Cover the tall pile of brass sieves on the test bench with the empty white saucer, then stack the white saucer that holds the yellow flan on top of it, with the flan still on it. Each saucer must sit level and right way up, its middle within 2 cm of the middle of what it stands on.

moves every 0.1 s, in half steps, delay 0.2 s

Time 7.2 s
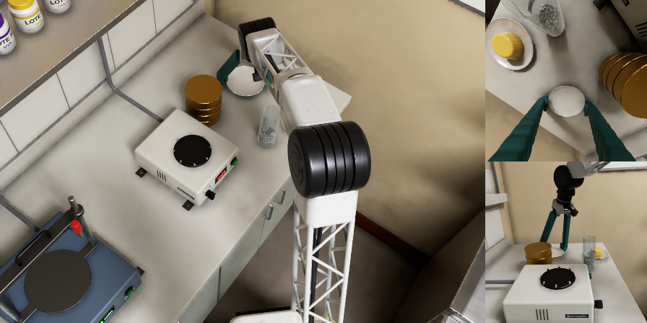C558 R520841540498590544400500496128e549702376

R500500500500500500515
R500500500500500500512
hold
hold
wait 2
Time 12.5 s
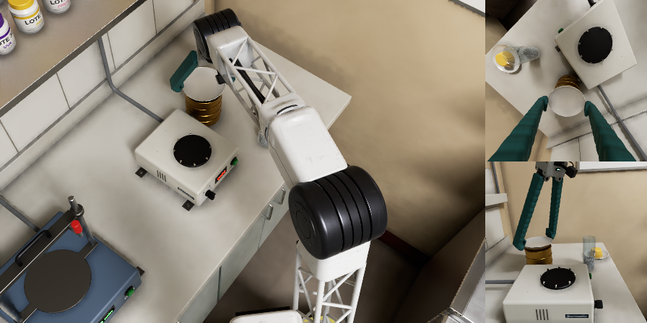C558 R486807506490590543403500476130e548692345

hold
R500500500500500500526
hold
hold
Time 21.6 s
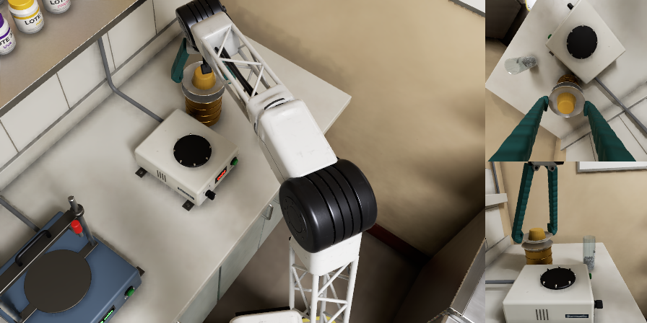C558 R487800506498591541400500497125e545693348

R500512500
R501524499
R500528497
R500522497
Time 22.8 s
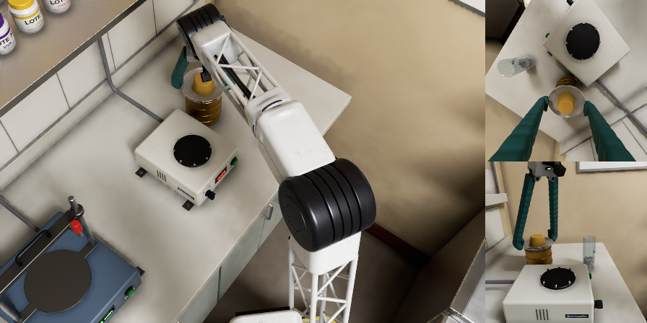C558 R486807506499591541400500497135e544693349

hold
hold
hold
hold
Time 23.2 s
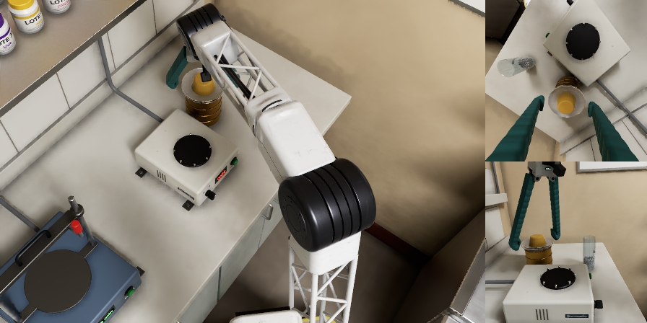C558 R486807506499591541400500497155e544693349

hold
R501478490500500500503
R501454479500500500517
R503434459
R502430442500500500529
R503434423
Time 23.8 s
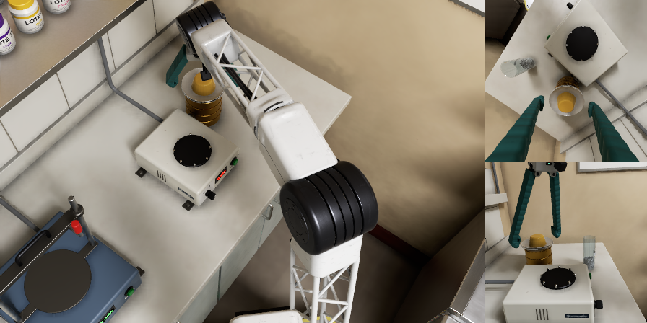C558 R486801503499591541400500497161e546692344

R503448409497500500516
R503472404
R503492404
R502506425
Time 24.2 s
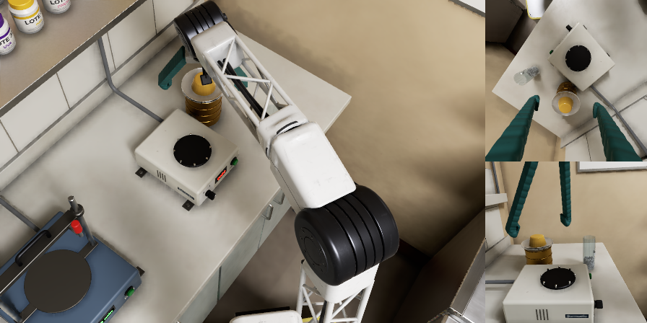C558 R487788486499591542400500497190e553689328

R501512449
R501510473
hold
R500500500497500500500
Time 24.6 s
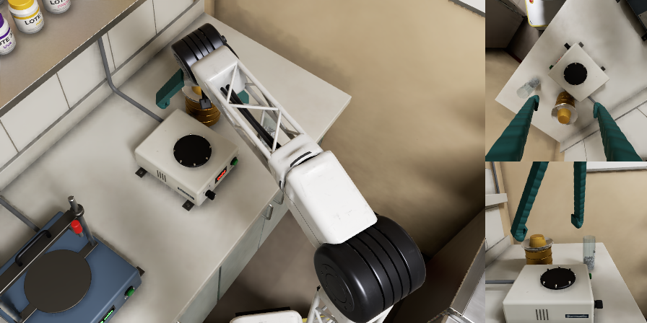C558 R487790471499591542400500497190e558688319

hold
hold
hold
hold
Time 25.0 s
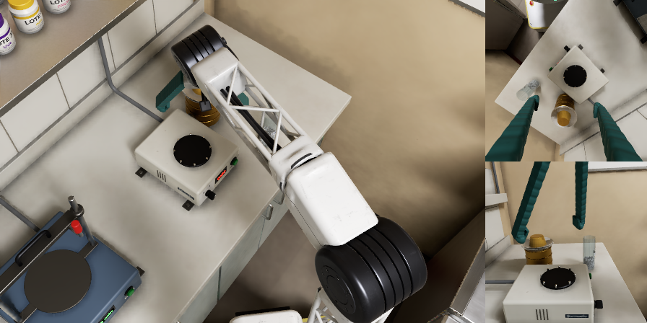C558 R487790471499591541400500497190e558688319

hold
hold
hold
hold
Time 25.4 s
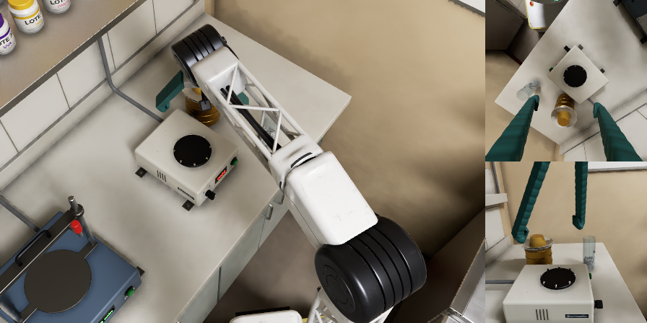C558 R487790471499591541400500497190e557688319

hold
hold
hold
hold
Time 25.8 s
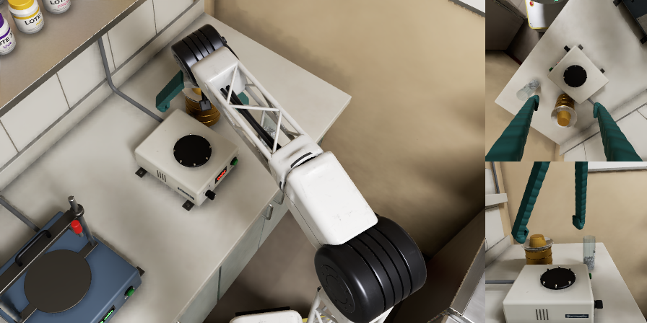C558 R487790471499591541400500497190e557688319

done
